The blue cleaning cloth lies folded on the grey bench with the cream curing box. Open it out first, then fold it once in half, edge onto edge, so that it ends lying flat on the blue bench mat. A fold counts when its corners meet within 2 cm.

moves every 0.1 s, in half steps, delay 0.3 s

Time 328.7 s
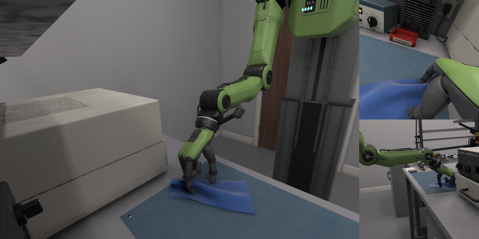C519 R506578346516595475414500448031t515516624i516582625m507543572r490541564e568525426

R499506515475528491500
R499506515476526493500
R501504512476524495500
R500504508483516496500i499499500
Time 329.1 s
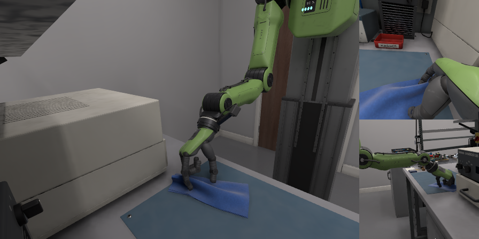C519 R506578348515589458406500467031t515516624i516581625m507543573r490541564e571528431

hold
hold
hold
Rt500498500i500502500r500500501
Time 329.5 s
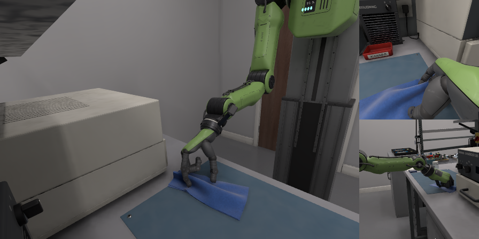C519 R506578350511581442402501482031t516516624i516581625m507543573r490541564e575531436

Rt500488501i500511501
Rt500480501i500520500m500500501
Rt500479499i500520498r500500501
Rt499481497i500515497
Rt499486496i500509497
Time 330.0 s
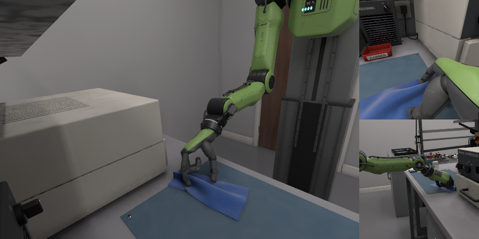C519 R506578350511580442402501483036t516513625i515584626m507543573r490541565e575531436

Rt499493498
Rt500501500
Rt500503501i499498500
Ri500496501
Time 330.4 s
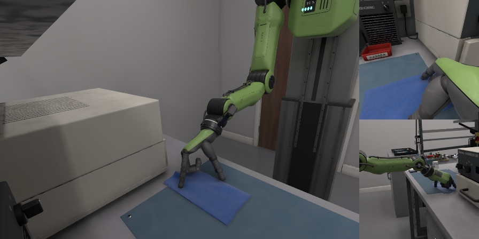C519 R506579350511581442402501483071t515488623i516604624m507543574r490541566e575531436

Ri500497501
hold
hold
hold
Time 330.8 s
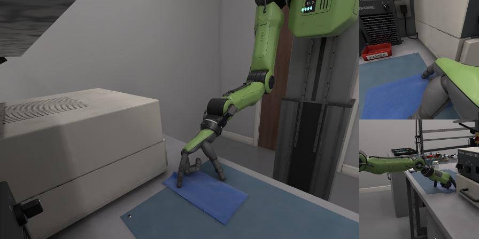C519 R506579350511581442402501483071t515488623i515605624m507543574r490541566e575531436

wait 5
R499486496509492502500t500511501i500488501
R498472492515486505500t500516501i500483501
R495472485520480506500i500486501
R496484482522478505500t500511500i500487500
R493490479522476507500t500513500i500488500
